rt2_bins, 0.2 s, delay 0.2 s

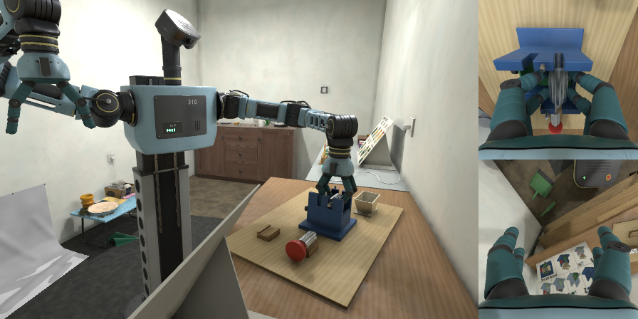R 331 -383 356, 0 0 -100, 0 100 0, 112, tips 19 -66 131, 19 66 131, -19 66 131, -19 -66 131. L 572 277 101, 0 0 -100, 98 22 0, 23, tips 18 19 131, 19 -19 131, -19 -20 130, -19 19 130. Base. Camera 1002 -423 416, -77 59 -24, 61 79 0

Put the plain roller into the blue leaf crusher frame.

0 128 128 128 128 128 128 0 128 128 128 128 128 128 128 128 128 128 128 128 128 128 128 128 128 128 237 128 128 128 128 128 128 128 128 128 128 128 128 128 128 128
